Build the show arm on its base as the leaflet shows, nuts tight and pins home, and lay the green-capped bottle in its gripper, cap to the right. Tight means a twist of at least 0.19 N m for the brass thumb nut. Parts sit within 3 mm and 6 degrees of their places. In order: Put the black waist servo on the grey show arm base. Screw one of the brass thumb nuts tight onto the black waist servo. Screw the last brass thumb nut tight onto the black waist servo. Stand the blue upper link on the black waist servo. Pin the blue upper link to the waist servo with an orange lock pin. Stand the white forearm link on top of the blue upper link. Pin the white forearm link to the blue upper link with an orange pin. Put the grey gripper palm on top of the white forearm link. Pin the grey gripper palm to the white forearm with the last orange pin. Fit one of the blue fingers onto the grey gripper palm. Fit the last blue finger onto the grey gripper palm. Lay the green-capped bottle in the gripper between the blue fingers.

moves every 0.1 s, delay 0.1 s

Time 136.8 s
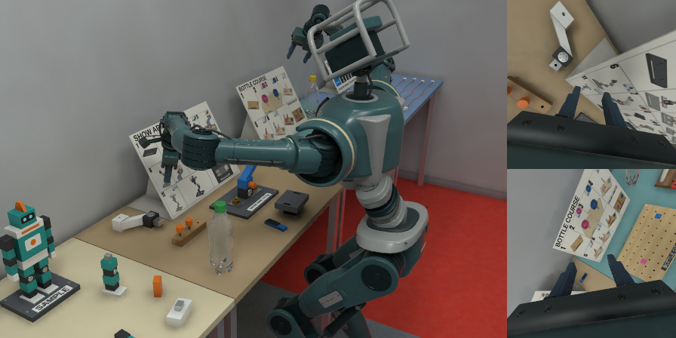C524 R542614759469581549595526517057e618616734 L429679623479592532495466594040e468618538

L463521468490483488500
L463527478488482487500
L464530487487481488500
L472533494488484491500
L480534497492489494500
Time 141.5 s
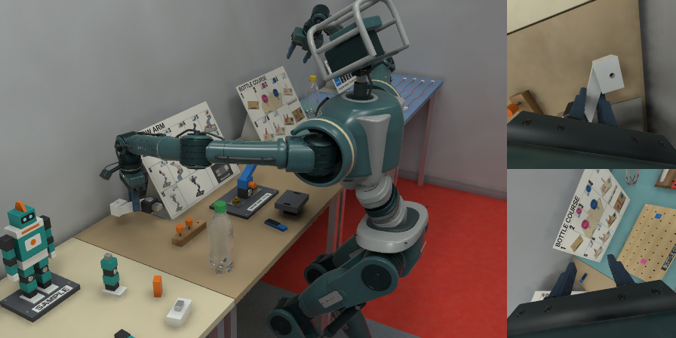C524 R542614759469581549595526517057e618616734 L407697609497600502452497588020e464629562

L500454500e502478499
L500461499e502483500
L500473499e502488500
L500482500
L500492501
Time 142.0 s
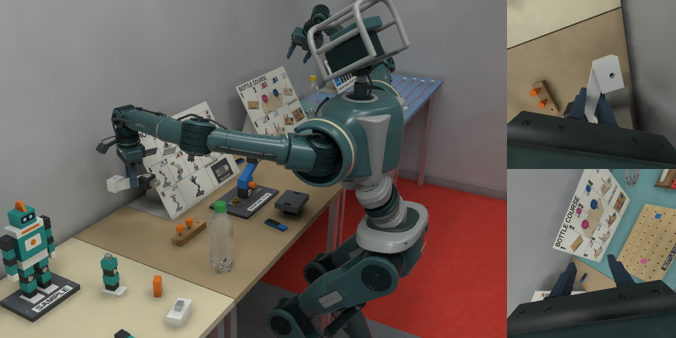C524 R542614759469582549595526517057e618616734 L407677609497600502452497588020e465618561

L500497501
hold
hold
B496499500
B486496500
B472493500
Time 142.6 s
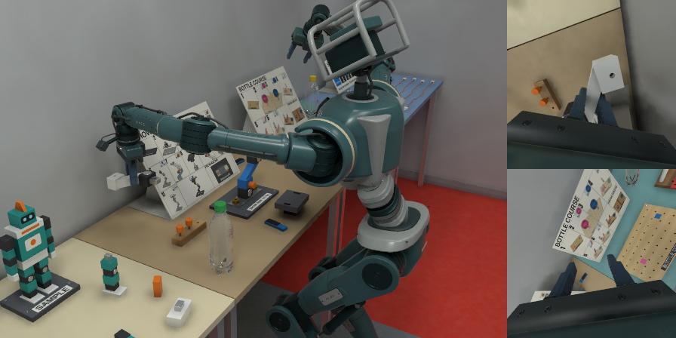C524 R542614759469582549595526517057e619616734 L408677609497600502452497588020e465618561

B458490500
B448487500
B443485500
B442485500
B446486500
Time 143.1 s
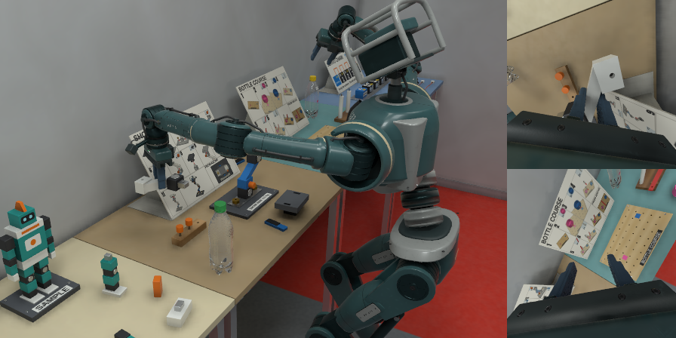C524 R567614752469582549595526517057e641616728 L433676602497600502452497588020e487618555

B454488500
B465491500
B478495500
hold
hold
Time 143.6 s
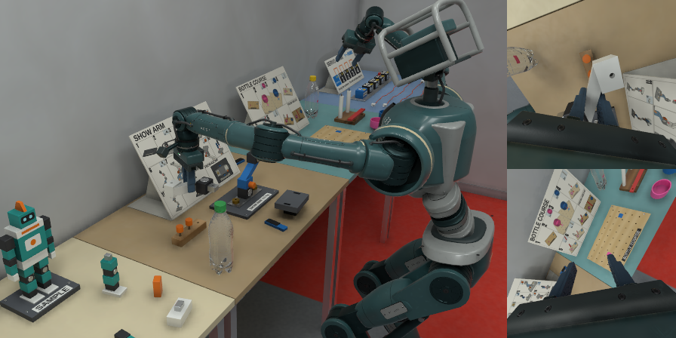C524 R587614746469581549595526517057e663616722 L452676596497600502452497588020e509618548

L499502500500500499500
hold
hold
hold
hold
L500499500
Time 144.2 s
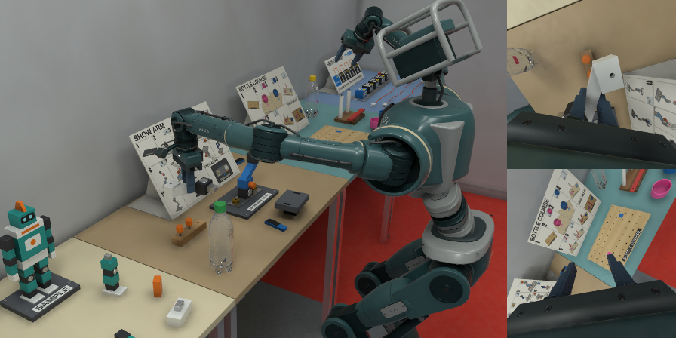C524 R586614746469582549595526517057e663616722 L452676596497600502452497588020e509618548

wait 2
L502497504502494502500
L505495510505488504500
L508492515508482506500
L510489519510477507500
L511488521511474508500
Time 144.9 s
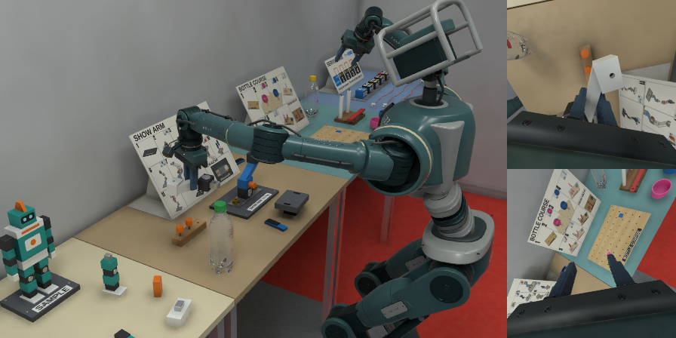C524 R586614746469582549595526517057e663616722 L454675600491599508439489578020e510617544

L511487522512473508500e504490485
L511487522513473507500e505488488
L512487522514473507500
L512488522515474506500
L511488521516475505500
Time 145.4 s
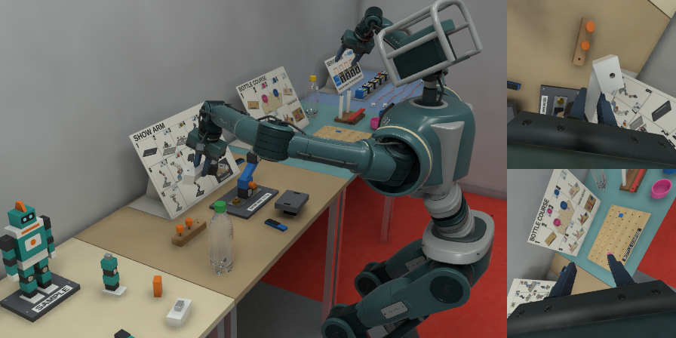C524 R586614746469582549595526517057e663616722 L461668613468592521413462531020e512611536

L511487521517475505500
L512487521518475504500
L512486521519476504500e502492501
L511486521520477503500e501494503
L511486521522478502500e500497504
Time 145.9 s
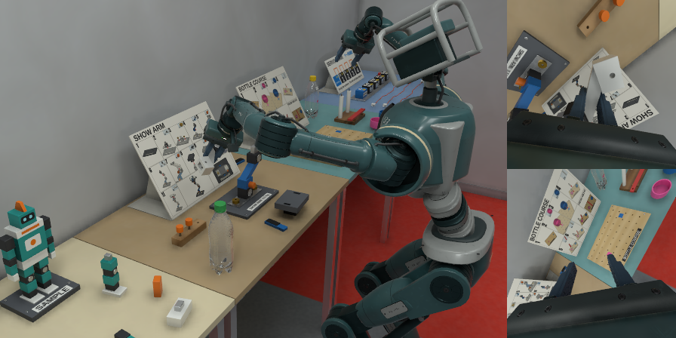C524 R586614746469581549595526517057e663616722 L466662623450582530413454482020e513608535

L512487522523479502500e499500506
L512487521523480501500e499500507
L512486520524481501500
L512486520525482501500
L513487521526483500500
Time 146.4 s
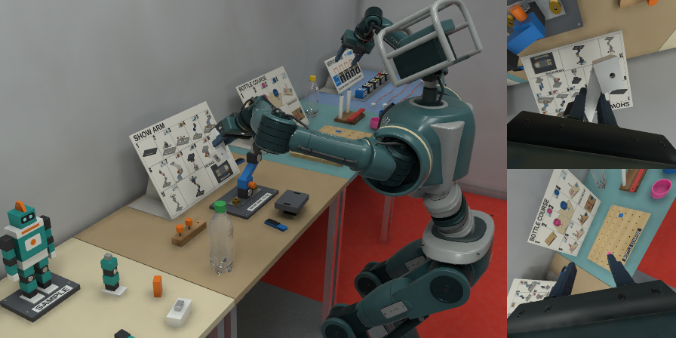C524 R586614746469582549595526517057e663616722 L473655635435565538431469435020e513608538

L513487521527484499500
L512487520527485499500
L513488520528487499500e496512518
L514488521528488499500e496513519
L514489520529489499500e497515522
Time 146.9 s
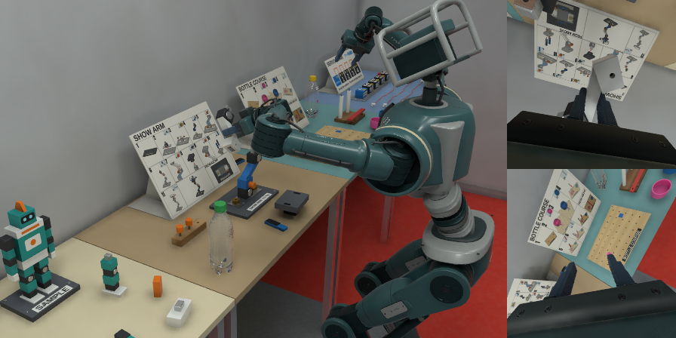C524 R586614746469581549595526517057e663616722 L479648647423545545453508412020e510613546

L515491519529490499500e497519522
L516494518530492498500e498521522
L516497517530493498500e499522522
L516502515530495498500
L517507513529496498500
